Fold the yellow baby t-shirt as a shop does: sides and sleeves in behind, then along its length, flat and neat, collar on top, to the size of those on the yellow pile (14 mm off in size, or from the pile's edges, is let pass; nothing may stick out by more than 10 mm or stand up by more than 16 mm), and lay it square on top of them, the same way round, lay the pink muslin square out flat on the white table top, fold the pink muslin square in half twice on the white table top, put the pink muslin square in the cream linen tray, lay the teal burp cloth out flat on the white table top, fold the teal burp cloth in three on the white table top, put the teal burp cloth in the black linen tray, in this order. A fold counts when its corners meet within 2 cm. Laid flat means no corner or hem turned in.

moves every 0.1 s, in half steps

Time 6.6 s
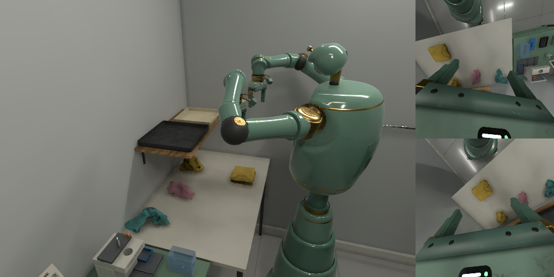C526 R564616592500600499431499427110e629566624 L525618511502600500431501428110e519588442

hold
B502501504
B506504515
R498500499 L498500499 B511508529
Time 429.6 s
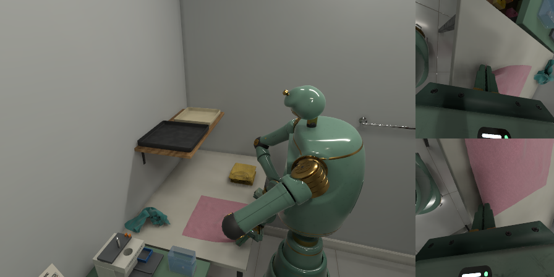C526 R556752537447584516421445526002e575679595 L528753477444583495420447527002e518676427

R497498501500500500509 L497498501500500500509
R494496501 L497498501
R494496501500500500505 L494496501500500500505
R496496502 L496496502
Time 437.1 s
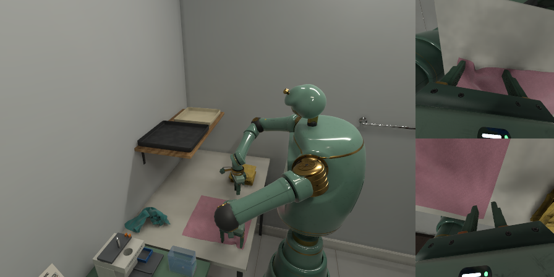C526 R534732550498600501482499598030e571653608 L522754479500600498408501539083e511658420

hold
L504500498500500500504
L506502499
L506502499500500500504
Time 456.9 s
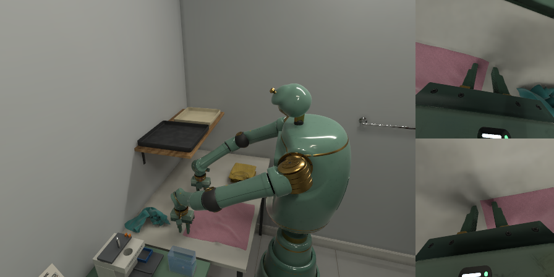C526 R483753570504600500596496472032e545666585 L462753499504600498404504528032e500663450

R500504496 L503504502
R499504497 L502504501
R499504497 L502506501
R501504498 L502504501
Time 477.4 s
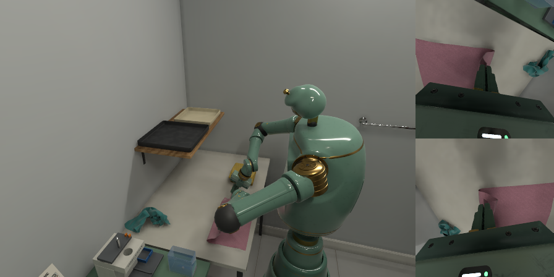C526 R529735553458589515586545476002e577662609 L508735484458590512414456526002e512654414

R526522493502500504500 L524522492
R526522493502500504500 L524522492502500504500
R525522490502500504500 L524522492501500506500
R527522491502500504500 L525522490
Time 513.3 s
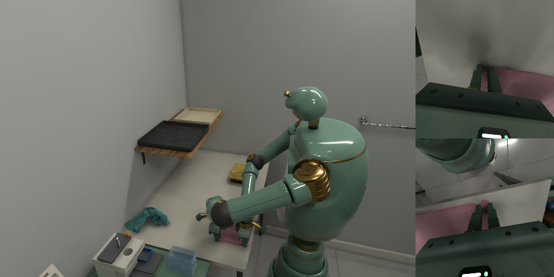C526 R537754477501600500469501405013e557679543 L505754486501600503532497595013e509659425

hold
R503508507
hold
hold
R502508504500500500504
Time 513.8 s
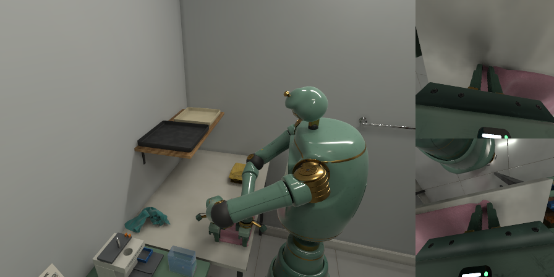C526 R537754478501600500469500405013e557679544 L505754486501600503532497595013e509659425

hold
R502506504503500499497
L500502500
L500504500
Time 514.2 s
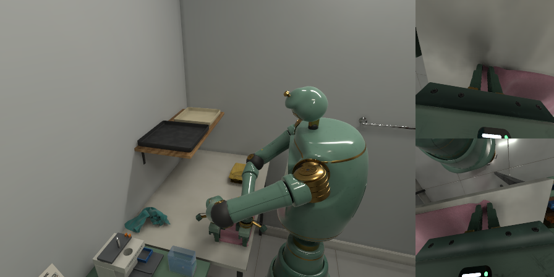C526 R537754478501600501469501405012e557679543 L505754486501600503532497595013e509659425

hold
R503504502500500500497 L500504500500500500496
R502504504 L501504503
R504506505500500500497
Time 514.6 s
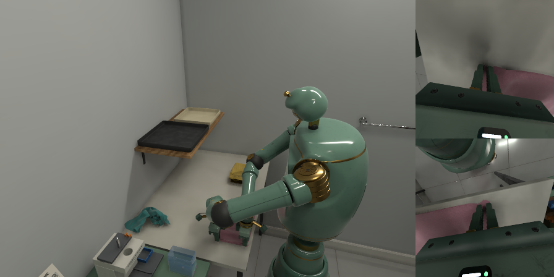C526 R537754478501600501469501405003e557679544 L505754486502600503532497595010e509659425

R503506507 L502506504500500500497
R503504507501500498500 L502504504
R503504507 L502504504500500500497
R503506507501500498495 L501506506
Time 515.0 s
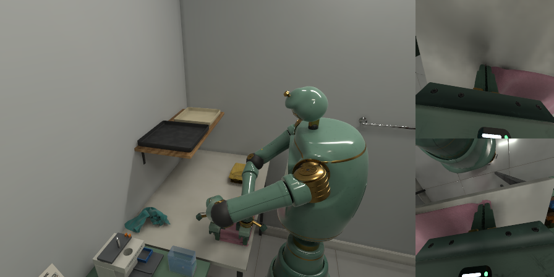C526 R537754479501600501469501405002e557679545 L505754487502600503532497595002e509659426

L502504504
hold
hold
R502504504
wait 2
R502500504500500500500 L501500503498500499500
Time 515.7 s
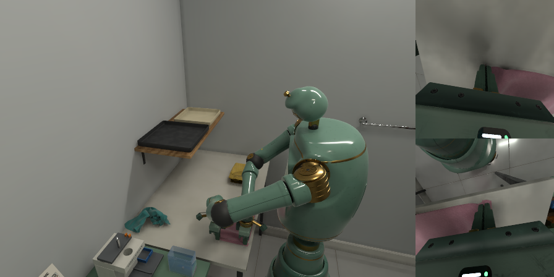C526 R538754479501600501469501405002e557679545 L505754487501600503532497595002e509659426

R505496508 L501494506
R505488508 L503488509497500501500
R505484508 L503484509496500500500
R505482508497500501500 L505482508
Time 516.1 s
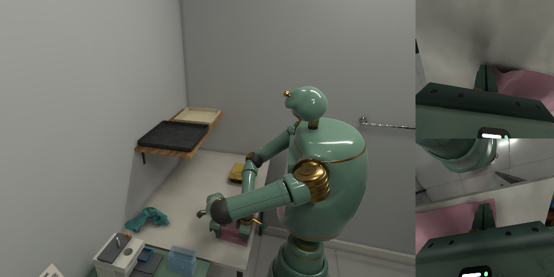C526 R538752481501600501469501405002e556678547 L506752489502600500532499595002e508658428

R503482509 L502480508497500498500
R503482509 L502482508
R505484508500502500500 L502484508497502498500
R504486505 L503486507
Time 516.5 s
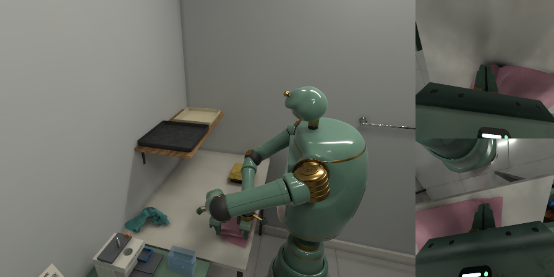C526 R539749482500600500469500405002e555677551 L506749490503600499532500595002e507656430

R502490504499500502500 L501490506497500501500
L501494503
R502498501500500500500
hold
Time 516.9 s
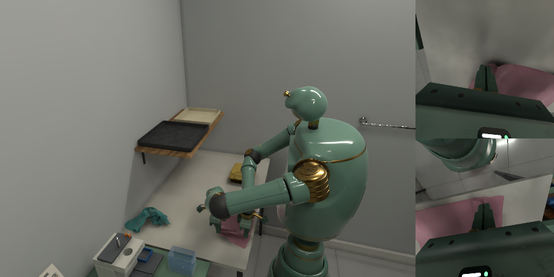C526 R539747483499600499469499405002e555676552 L506747491504600497532502595002e507655431

hold
R500504496
R501508491501500498500 L500500500
R500512488
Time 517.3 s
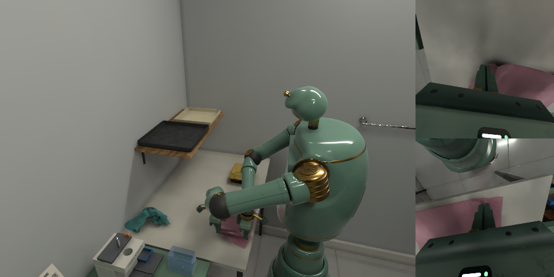C526 R539748482500600500469500405002e555676550 L506747491504600497532502595002e507655431

R499514487501500498500
R497514486501500498500
R497514486502500497500
R497510486
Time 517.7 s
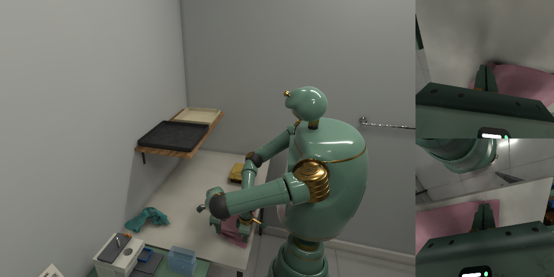C526 R538751480502600501469502405002e556678546 L506747491504600497532502595002e507655431

R498506484500500500514
R499504487500500500508
R499502487500500500516
R497498491
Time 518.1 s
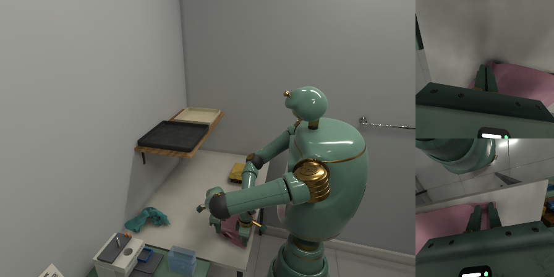C526 R537752477502600502469502405018e556678542 L506747491503600497532502595002e507655431

R498498489500500500509
R498498489
R498500489500500500509
R497500491
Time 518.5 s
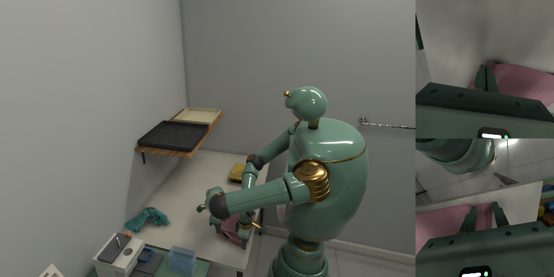C526 R536752474502600502469502405035e556678540 L506747491503600497532502595002e507655431

R498498492500500500509
R499498494
R499500497
R499500497
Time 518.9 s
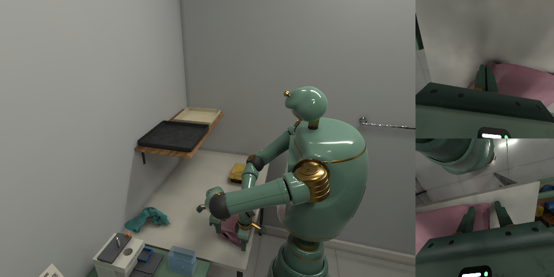C526 R536752473502600502469502405044e556678538 L506747491503600497532502595002e507655431

hold
hold
hold
R499500502499500502503 L501500498499500497500
R495500504 L501498498499500494500
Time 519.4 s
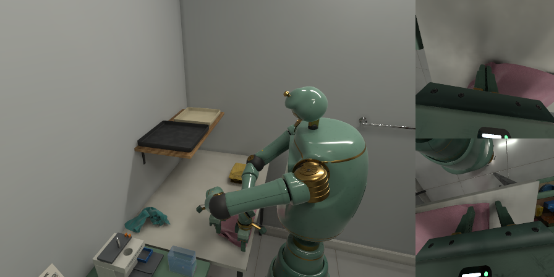C526 R536752473502600501469502405047e556678538 L506747491504600497532501595002e507655431

R494500506500500500495 L499498497498500492500
R493498507 L499498497498500492500
R493498507 L500500496498500492500
R494500506 L502500497498500492500
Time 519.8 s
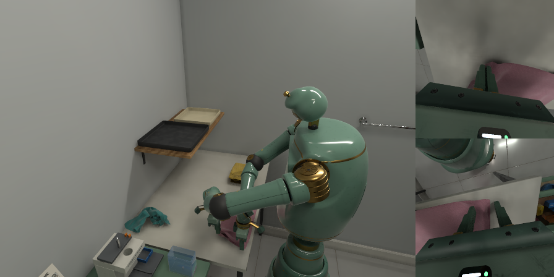C526 R534752475502600501469502405042e556678539 L506747490511599496532501595002e507656431

R495500504 L500500496499500494500
R496500502 L499500497498500496500
R497504501 L499500497
R500508500 L499498497
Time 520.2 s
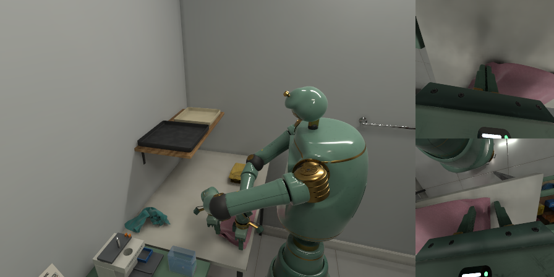C526 R533753475502600501469502405042e556678539 L506747490514599495532501595002e508656432

R502510501
R503510499499498502500
L501500498
hold
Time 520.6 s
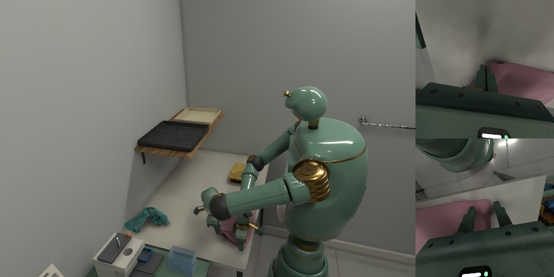C526 R533754475501600501470501405042e556679539 L506747489513599495532501595002e507656431

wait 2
R500502500
R500504500
R501504503500500500494
R501504506501502498500
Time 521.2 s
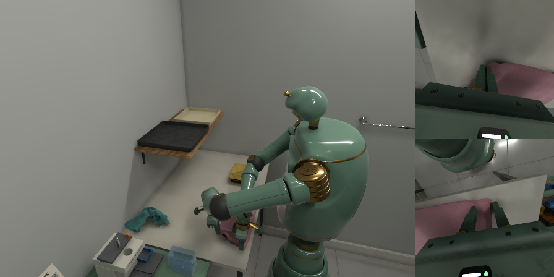C526 R533754475502600501470502405036e556679539 L506747489513599495532501595002e507656431

R501504506503502499492
R503504507
R503504507500500500497
R502504508500500500500
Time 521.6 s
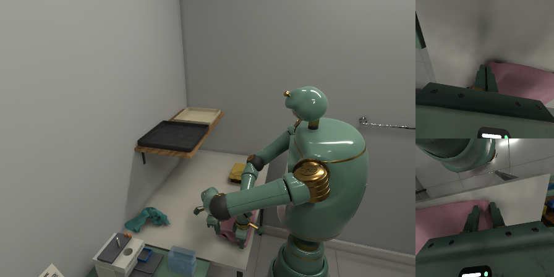C526 R534754476502600502469503405025e556678540 L506747489514599495532501595002e507656431

R503504507503500499494
R503506507
R503504507503500499495
R503504509504500498500
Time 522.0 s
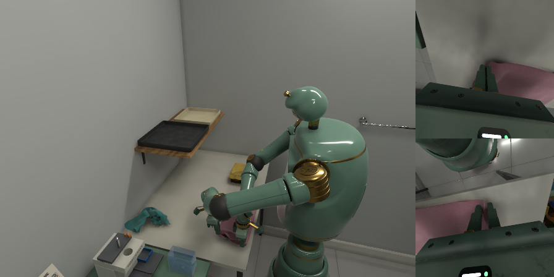C526 R534754477502600504469505405014e556678540 L506747489513599495532501595002e507656431

R503506507506500499496
R503504507506500499500
R503504507
hold
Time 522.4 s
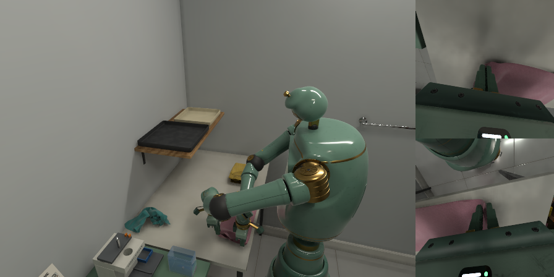C526 R534754478504600507469508405010e556678539 L506747489514599495532501595002e507656431

hold
hold
R501506503503500499504
hold
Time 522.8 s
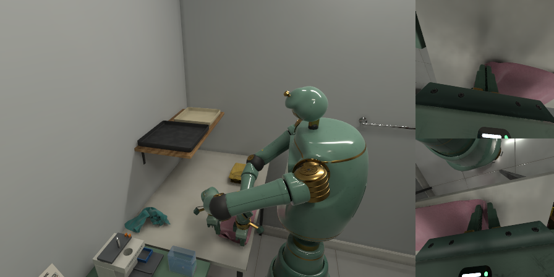C526 R535754479504600508469508405013e556678539 L506747489513599495532501595002e507656431

R500506500500500500497
hold
hold
hold
R500504500502500501497
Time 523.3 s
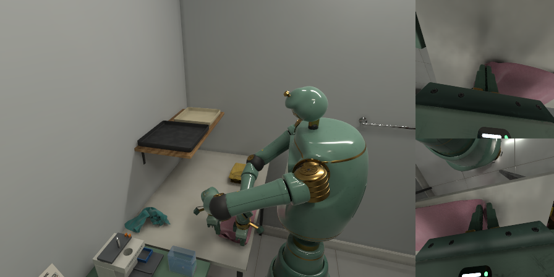C526 R535754479504600507469508405010e556678539 L506747489513599495532501595002e507656431

R501504503
R502504504503502499497
R502504504
R502504504
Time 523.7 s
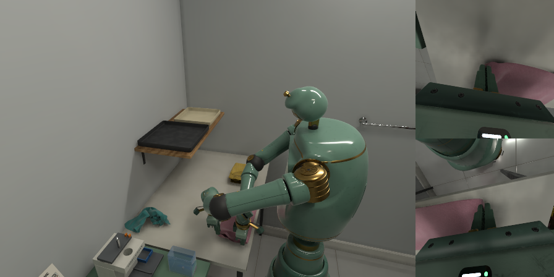C526 R535754479504600509469510405003e556678539 L506747489514599495532501595002e507656431

hold
hold
hold
R501502503
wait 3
R502498504 L501498503
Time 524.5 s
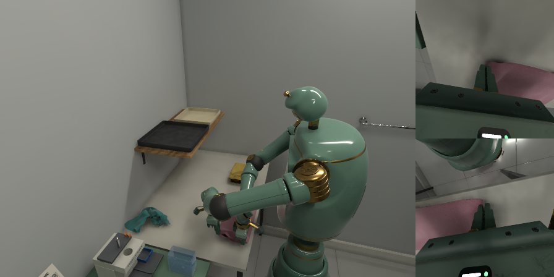C526 R535754480504600509469510406003e556678539 L506747489513599495532501595002e507656431

R505492508499500502500 L502496504
R506484509496500502500 L501492506
R505480510494500501500 L503492507
R505480510494500501500 L505492508502500501500
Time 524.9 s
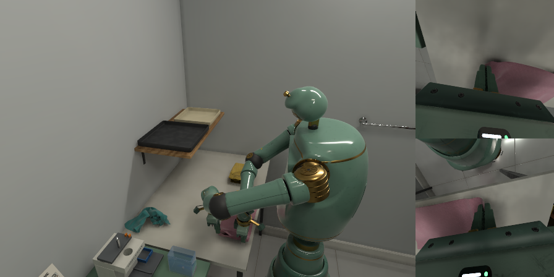C526 R536751481503600507469507405003e555677544 L506746490514599495532501595002e507655432

R507480512496498502500 L505492508
R508478510495498504500 L503490507
R505478510493500503500 L503492507
R505480510 L503492507501500503500
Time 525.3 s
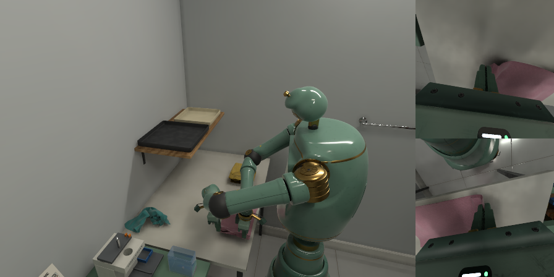C526 R537748483500600503469503405003e554675550 L507744491513599495532500595002e507655432

R505482510497500501500 L503494507
R505486508497500501500 L502494504
R503490507497500501500 L502496504
R502494504
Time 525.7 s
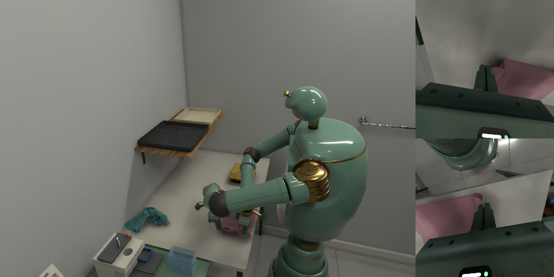C526 R538744485500600500469500405003e554674554 L507743493512599496532500595002e507654433

hold
hold
hold
R502494504499500502500 L502492504
R506486509496500502500 L505486510497500501500
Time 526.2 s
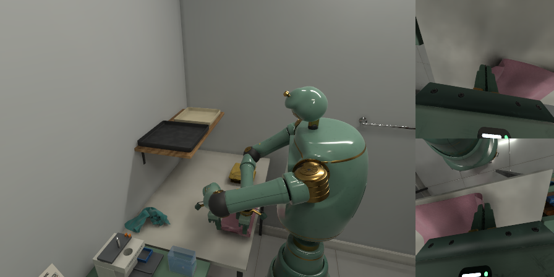C526 R538744486500600500469500405003e554674555 L507743493512599496532500595002e507654433

R509482513494500501500 L506482513496500502500
R510480514494500501500 L505480515494500501500
R509476515 L508478517494500501500
R508476517496500502500 L508478517494502501500
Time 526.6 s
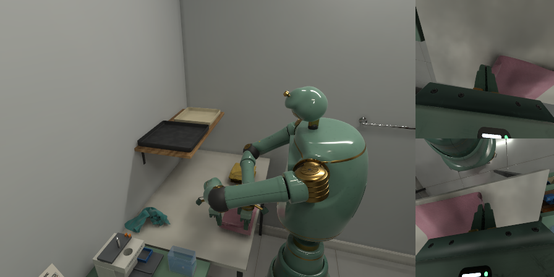C526 R540739489498600497469496405003e554672560 L508739496511599492532504595002e506651437

R511476516494500501500 L507478519494502501500
R511476516494500501500 L507478519494500501500
R510476518494500501500 L509478520494500501500
R510478518494500501500 L507478519495500504500
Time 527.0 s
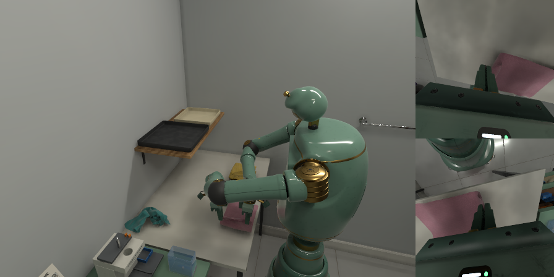C526 R541734492497600493469492405003e555670567 L510735500510599489532507594002e506648442

R511480519494500501500 L509480520495500504500
R512480522494500501500 L509480523494500501500
R511478524493500503500 L509480527494500501500
R511480524493500503500 L509480527493502503500e509480541
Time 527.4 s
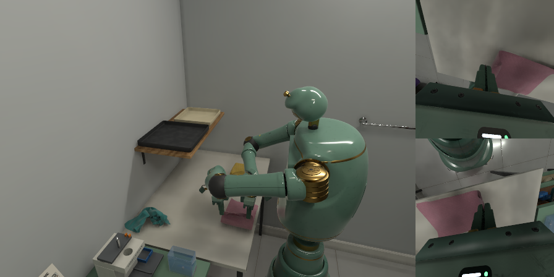C526 R543729497495599488470487406003e557668575 L512730505509598484532512594002e507645449

R511482524494500501500 L510480525493502503500
R511482524494498501500 L508480524493500503500
R509486520494498501500 L508486522494500501500
R506488516496500500500 L506488516496500502500
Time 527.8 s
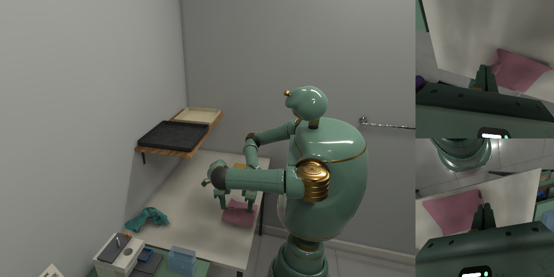C526 R545726502493598484471482406003e561667582 L514726511507598480533517593002e509642456

L503492509
hold
hold
hold
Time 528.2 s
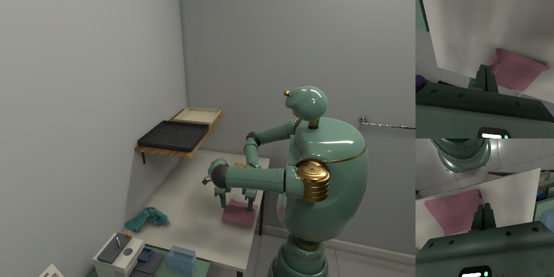C526 R546725503494598483470482406003e561666583 L514725512506598479533518593002e510641458

hold
hold
R502498497 L499500497 B500499500
R500500493 L498500492 B500498500
R498500492 L498500489 B500496499
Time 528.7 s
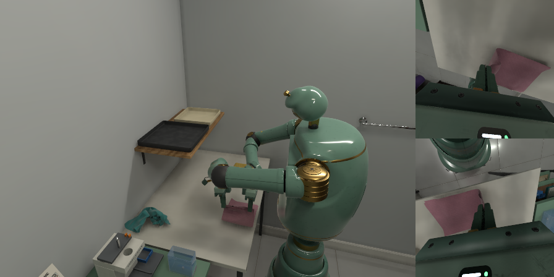C526 R546725503494598483470482406003e561666583 L514725512506598479533518593002e510642457

R499500487 L496498488 B500494499
R496498483 L495498485 B500492499
R496498481 L494500480 B500490499
R495498478499498502500 L492500476 B501489499
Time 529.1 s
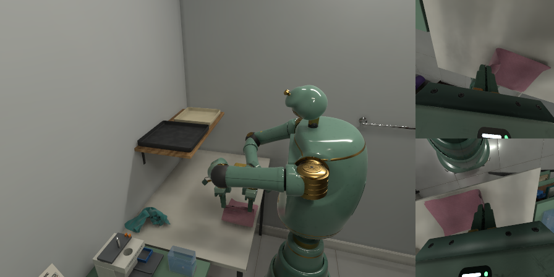C526 R546725503494598483470482406003e560666583 L514725511506598479533518593002e509641458

R495500475 L493500474 B501488498
R492500471 L492500471498498499500 B500487498
R493498470 L492500468 B500485498
R492498468 L492498468 B500484498
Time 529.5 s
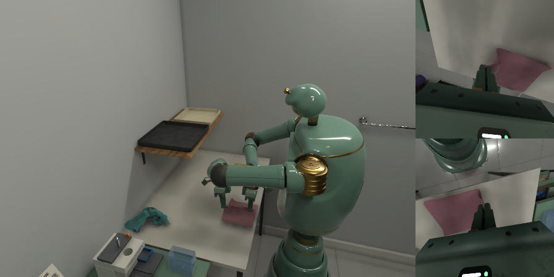C526 R546725503493598483470482406003e560667584 L514725511507597479533518593002e509641458

R492498468 L490498467 B500484498
R493500467500498500500 L491500466 B501484498
R492498464 L491500463500498500500 B501484497
R491498466 L490500465 B500483497
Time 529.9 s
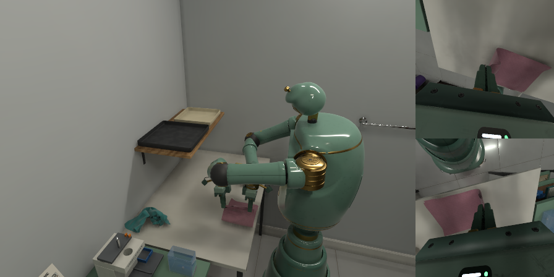C526 R546725503494598483470482406003e559667583 L514725511507598479533518593002e509640458

R491498466 L490498467 B500483498
R493498467 L490498467499500502500 B500484498
R492500468 L490500467 B501485498
R491500470 L490500467 B501485498
